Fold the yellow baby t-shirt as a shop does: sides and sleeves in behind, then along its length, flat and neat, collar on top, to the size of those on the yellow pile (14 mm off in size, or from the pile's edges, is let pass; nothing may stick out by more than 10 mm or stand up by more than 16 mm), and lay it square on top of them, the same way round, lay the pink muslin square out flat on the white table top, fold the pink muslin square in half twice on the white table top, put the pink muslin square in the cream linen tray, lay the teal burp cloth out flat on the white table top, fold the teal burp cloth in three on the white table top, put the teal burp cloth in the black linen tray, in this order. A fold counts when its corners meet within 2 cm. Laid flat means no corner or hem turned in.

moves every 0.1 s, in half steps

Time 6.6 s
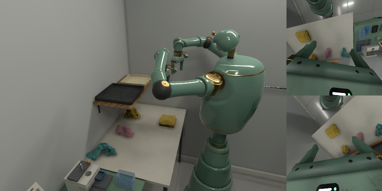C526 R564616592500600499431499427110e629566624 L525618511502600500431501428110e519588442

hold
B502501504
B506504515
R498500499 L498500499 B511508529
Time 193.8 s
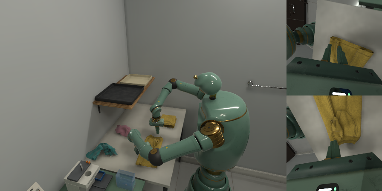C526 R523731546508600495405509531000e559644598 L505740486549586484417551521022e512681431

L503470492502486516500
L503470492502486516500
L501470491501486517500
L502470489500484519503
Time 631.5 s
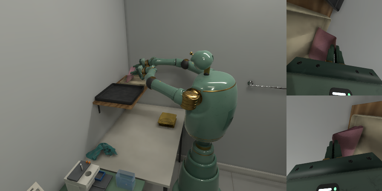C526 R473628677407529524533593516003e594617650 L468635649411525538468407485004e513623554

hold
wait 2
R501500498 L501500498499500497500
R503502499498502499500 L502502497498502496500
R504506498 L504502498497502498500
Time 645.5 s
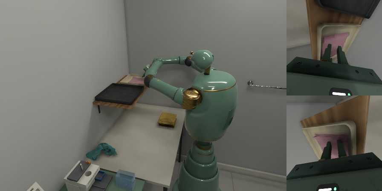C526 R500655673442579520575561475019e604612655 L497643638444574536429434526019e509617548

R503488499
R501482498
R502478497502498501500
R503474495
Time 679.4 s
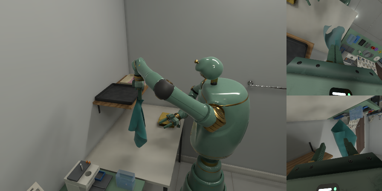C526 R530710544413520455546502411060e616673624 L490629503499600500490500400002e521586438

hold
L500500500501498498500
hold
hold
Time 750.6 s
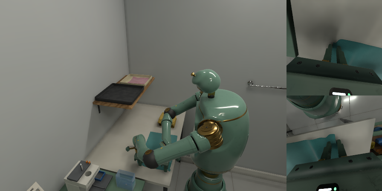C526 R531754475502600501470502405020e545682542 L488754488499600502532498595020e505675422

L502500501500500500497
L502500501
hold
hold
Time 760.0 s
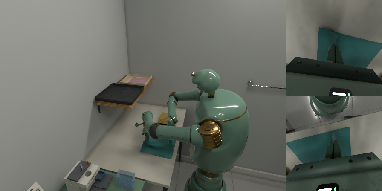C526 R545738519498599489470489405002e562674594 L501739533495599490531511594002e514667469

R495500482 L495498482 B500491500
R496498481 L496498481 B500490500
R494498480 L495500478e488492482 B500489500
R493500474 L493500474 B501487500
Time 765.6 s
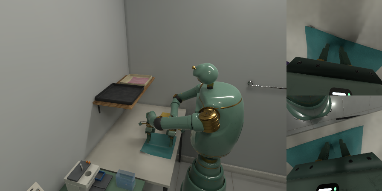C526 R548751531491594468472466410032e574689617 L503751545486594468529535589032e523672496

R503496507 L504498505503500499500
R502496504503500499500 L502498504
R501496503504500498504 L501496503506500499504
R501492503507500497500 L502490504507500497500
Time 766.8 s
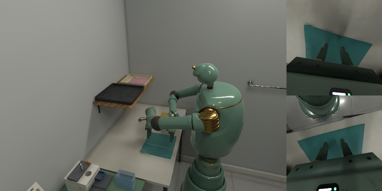C526 R550741535495598482470482406040e566679615 L505741549490598484531518593040e518667489

R507498519509500497497 L507498519508500498497
R510500525508500498500 L509500527507500497500
R512500534507500497500 L512500534507500497500
R513502539507500497500 L513500539507500497500
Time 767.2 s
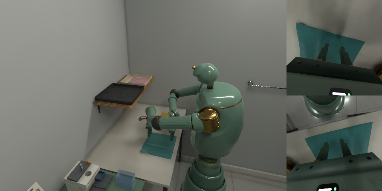C526 R551741540497599487470487405037e566677617 L506741554492599488531514594037e519668492

R515502543507500497500 L515500543508500498500
R514500545508500498500 L514500545507500500500
R515500548508500498500 L514500545507500500500
R516500546507500497500 L516502546506500499500
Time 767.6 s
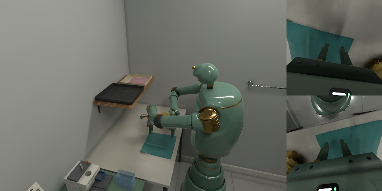C526 R555742551499600493470493405037e570675623 L510741565494600494531508595037e523669498

R517502544506500499500 L515502543506500499500
R513502542506500499500 L513500539506502499500
R510500535504500498500 L510498535506500499500
R509500527504500498500 L510500528506500499500
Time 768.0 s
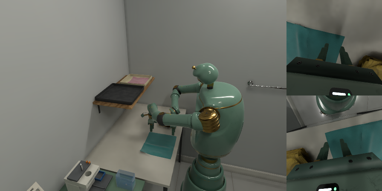C526 R557742560500600496470496405037e575673629 L512742573495600497531504595037e529670505

R508500522 L508500522
R504500512 L504500512
hold
hold
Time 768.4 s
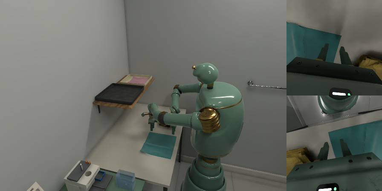C526 R558742562500600497470497405037e577672631 L513742575495600498532503595037e531670508

hold
hold
R502506501 L499506502
R501512503502500501500 L500512504
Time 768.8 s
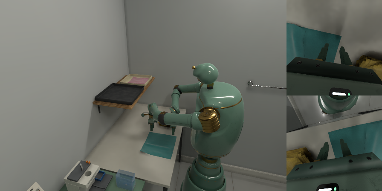C526 R558743562500600497470497405037e577672631 L513743576495600498532503595037e531670508

R501518506 L497518508502500501500
R501520506 L497520508
R501522506 L498520506
R501520503 L500518504
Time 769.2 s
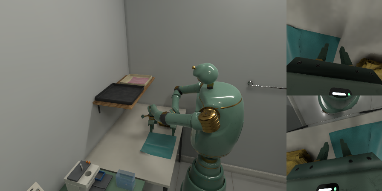C526 R558747563500600498470498405037e578675631 L512747577495600499531503595037e535672511

R500516500 L501516503
R500516500 L500516500
R500514500 L500514500
R501512498 L500514500
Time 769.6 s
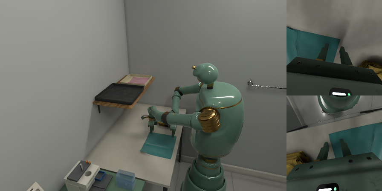C526 R558751563500600498470498405037e579677630 L512751577495600499532503595037e538674513

R501512498 L500512500
R501512498 L501510498
R500508500 L501508498
R500506500 L501508498e506512499
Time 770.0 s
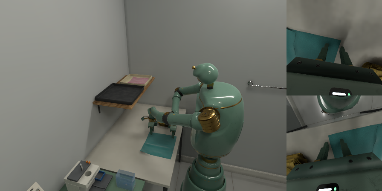C526 R558753563500600498470498405037e580678630 L512753577495600499531503595037e539675514

R500506500
L501504498
R500502500
hold
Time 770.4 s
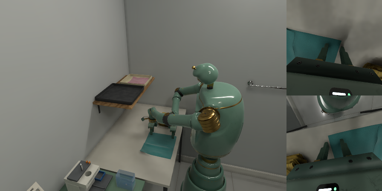C526 R558754563500600498470498405037e580679630 L512754577495600499531503595037e540676514

hold
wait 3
R501502498 L500502500502498501500
R501504498501500498500 L500504500
R501506498 L500506500
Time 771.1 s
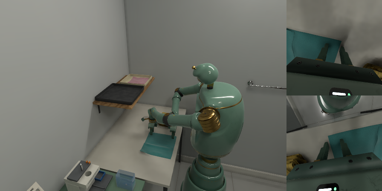C526 R558754563501600498470498405037e580679630 L512754577494600499531502595037e540677514

R502508501 L500506500
R502506501 L501508498
R502506501500500500496 L501508498502500501496
R501506498
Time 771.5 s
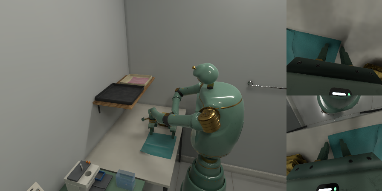C526 R558754563500600497470497405033e580679630 L512754577493600499531503595033e540677514

R499506497501500498494 L499506497500500500495
R499506497 L498506496500500500495
R499506497500500500495 L499506494
R499506494 L499506494501500498495
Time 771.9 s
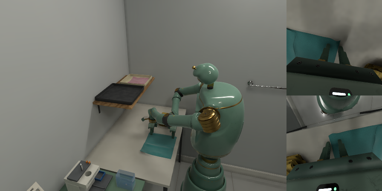C526 R558754562501600497470497405024e579679629 L512754576493600499531503595023e539677513

R499506494500500500495 L497506493
R499506494 L499506494500500500497
R499506494500500500497 L497506493499500502495
R499504494 L497506493500500500495
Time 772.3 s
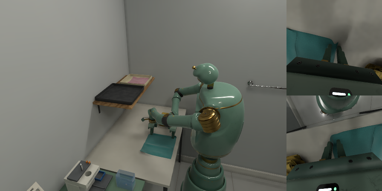C526 R557754561500600497470497405017e579680629 L512754575493600499531503595015e538677512

R499506494500500500495 L497506493500500500495
R499506494 L497506493500498500497
R500506496500500500497 L497506493499498502496
R500504496 L495506492
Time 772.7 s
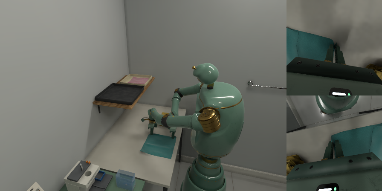C526 R557754560500600497470497405009e578680628 L512754574493600499531503595008e537678511

R500506493497500501497 L495506492499500502497
hold
R502506494 L497508493497500501504
L495506492
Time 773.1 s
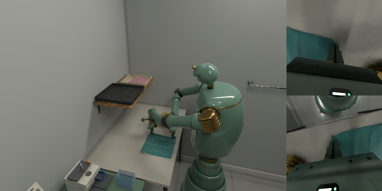C526 R557754560499600496470496405004e578680628 L512754574493600498531504595003e537678510

R502506494498500499497 L495506492497500501497
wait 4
R502504497498500499504 L498508496499500502504
hold
hold
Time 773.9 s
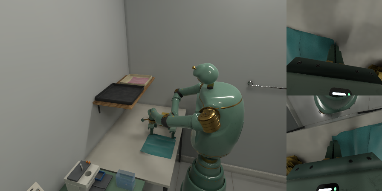C526 R556754559499600495469495405002e578680628 L511754573493600497531505595002e537677511

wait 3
R503500499500498500500 L498502496
R503494499502498501500 L498498496502500501500
R501488498 L498490496
R499482497502500501500 L499484497
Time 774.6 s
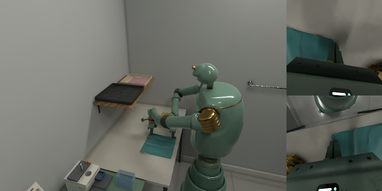C526 R556753559499600496470495405002e578680628 L511754573493600497531505595002e535678509

R499480497 L499480497
R499478497503500499500 L499478497503502499500
R499476497 L499474494
R499474494503500499500 L500472493504500498500
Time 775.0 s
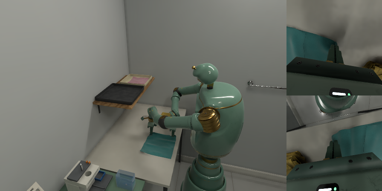C526 R556749559498600497470497405002e576677628 L511750572492600499532504595002e531676505

R498470492503500499500 L499470490
R499468490 L498470489
R498470489503500499500 L498468489501500498500
R498470489 L498470489
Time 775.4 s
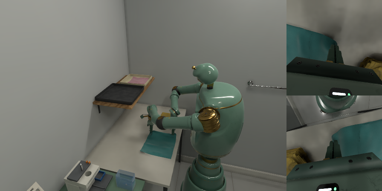C526 R556743557499600498470498405002e572673626 L510743570493600500531502595002e527674500

R498470489 L498470489
R498470489 L496470488
R495470485 L495470485500500500500
R496470481501500498500 L495470482
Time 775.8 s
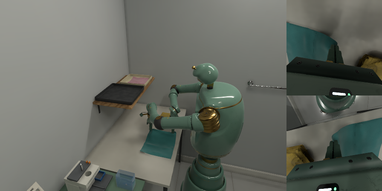C526 R555736555499600499470499405002e568669624 L510737568494600501531501595002e523672496

R494472480 L493472481
R494474480 L494474480
R494476480 L494476477
R494478477 L494476477
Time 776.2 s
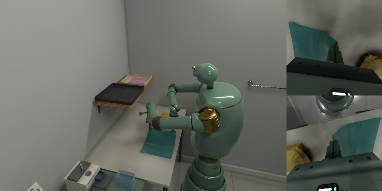C526 R553730550499600500470500405002e563664620 L508730563494600501531501595002e519669491

R493480474 L492480476
R491482473 L493482474e486484474
R492486471 L493486474
R492490471 L492490471
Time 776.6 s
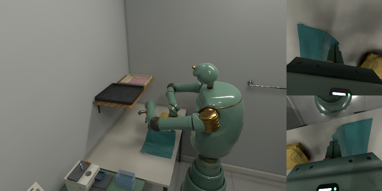C526 R552726545499600500470500405002e559662615 L506727559493600501531501595002e516666486

R492496471 L491496470
R492498471 L489498469501500498500
R492500471503500499500 L491500470503500499500
R492498471e482502465 L491500470503500499500
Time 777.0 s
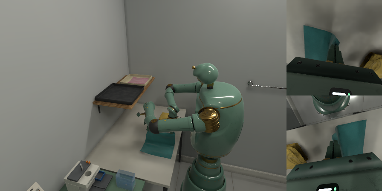C526 R550726538500600501470500405002e555661609 L504726551494600502531500595002e514666479

R492498471503500499500 L491500470504500498500
R491500470503500499500 L491500470504500498500
R491504470503500499500 L491504470503500499500
R493510470503500499500 L492510471503500499500
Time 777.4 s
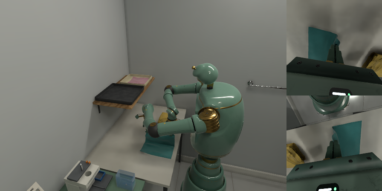C526 R548726533500600503470503405002e552661601 L502726546495600504531498595002e513667471

R493516470503500499500 L492516471503500499500
R491522470503500499500 L492522471503500499500
R491524470503500499500 L490524472503500499500
R491524473503500499500 L491524473503500499500
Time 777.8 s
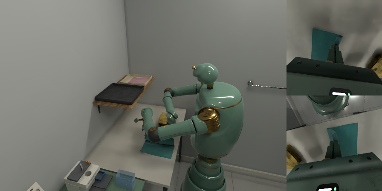C526 R545730526501600505470506405002e550663593 L500731539496600506531495595002e513670465

R495524475503500499500 L493524474504500498500
R495524475503500499500e501522469 L493524474506500499500
R494522477503500499500 L495524475
R495522478503500499500 L495524478503500499500
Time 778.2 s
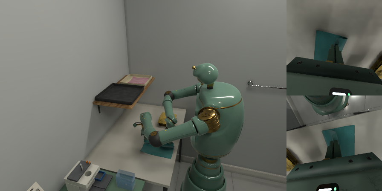C526 R544735521502600508470508405002e550667586 L498736534497600509531493595002e514674458

R495520482503500499500 L495520482503500499500
R497516486 L497514486
R498508492 L498508492
hold
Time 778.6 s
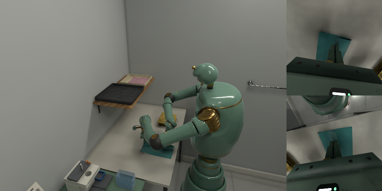C526 R543739517502600509470509405002e550670582 L498740531497599510532491594002e515676455

hold
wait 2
R502498501 L502498501
R503498507 L503498507 B500502500
R504500512 L504498512 B500505500
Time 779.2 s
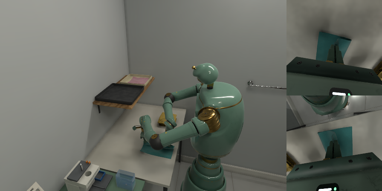C526 R543739517502600509470509405002e550669582 L497740531497599510531491595002e515676456

R505500515 L505500515 B499508500
R505500518 L506500520 B499510501
R508498524503500499500 L508498524 B499512501
R508498529 L507498526 B499514501
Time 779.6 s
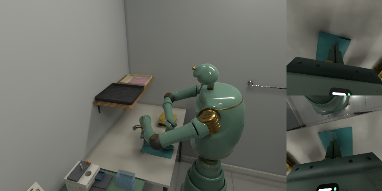C526 R543739518502600509470510405002e549669582 L498740531497599510531491595002e514676455

R508500529 L508500529 B499515500
R508500529 L508500529 B499515500
R509500530 L508498532 B499515501
R508500529e509506530 L509498530 B499515501
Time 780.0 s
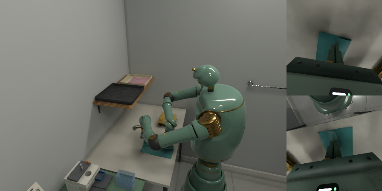C526 R543739518502599510470510405002e548668582 L497740531497599510531491595002e513676455

R507500526 L507500526502500501500 B499514501
R508498522 L506500523 B499512501
R506498520 L506498520 B500510500
R505500515 L505498515 B500507500
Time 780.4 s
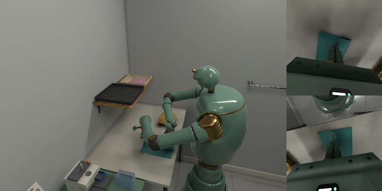C526 R543739517502599510471510405002e549669582 L498740530497599511531491595002e512677455

R503500509 L502500508 B500505500
L502500504
hold
hold
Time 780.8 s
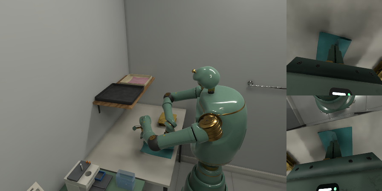C526 R543739517502599510471510405002e548668582 L497740530497599511531491595002e512677454

hold
hold
R499504494503500499500 L500504496503500499500
R497510491508500498500 L498508492507500497500
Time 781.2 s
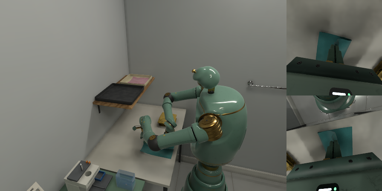C526 R543739517503599511471511405002e548669581 L497740530497599511531490595002e512677454

R493516486511500498500 L498510489511500498500
R492518483511502498500 L494512487512502496500
R495518482511502498500 L496512488512502496500
R495518485511500498500 L496514488512500496500
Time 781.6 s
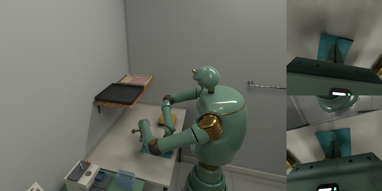C526 R541743514505598518470518406002e546669572 L496743528499598518531483593002e513680448

R495516485511500498500 L498512489512500496500
R497514486509500497500 L499514487511500498500
R497512486508500498500 L497512486511500498500
R498512489508500498500 L496512488509500497500
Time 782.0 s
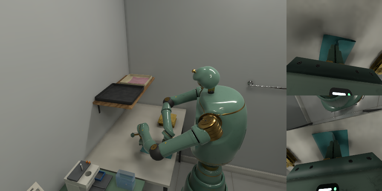C526 R540747511507596526471527408002e545671564 L496746525502596527531474591002e514683442

R498512489508500498500 L498512489509500497500
R499512490508500498500 L499514490507500497500
R498512492506500499500 L497512491506500499500
R497510493503500499500 L498510492
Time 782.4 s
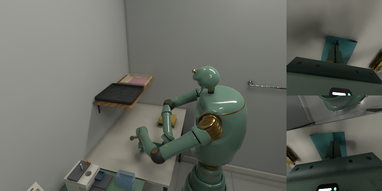C526 R540750509509595531471532410002e546672558 L495749523504595532530468590002e516685438

R497508493503500499500 L500508493503500499500
R499506494 L499506494
hold
hold
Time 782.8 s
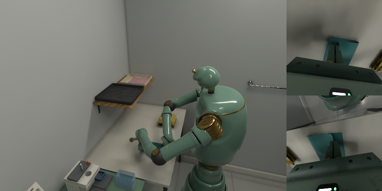C526 R539751508509594532471534410002e546673556 L494750522504594533530467589002e516686437

hold
hold
R501498498500500500514 L501498498500502500515
R500498496500500500509 L499498497500502500509
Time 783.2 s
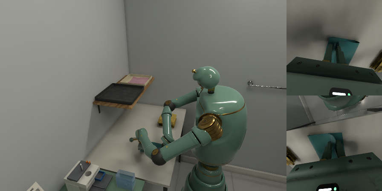C526 R539751507509594532471533410015e546673556 L494750521505594533531467589017e516686437

R500498493 L497496493
R500498493500500500507 L498496492
R498496492 L498496492500500500507
R498496492500500500507 L498496492500500500514
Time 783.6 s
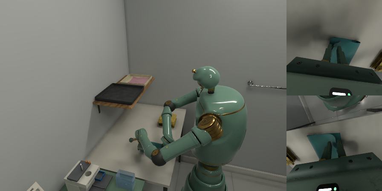C526 R539751506509594532471534410018e546673554 L494750520505594533531467589017e516686436

R497496491 L497496491
R497496491500500500507 L497496491500500500507
R499496490 L498496492
R498496492 L498496492
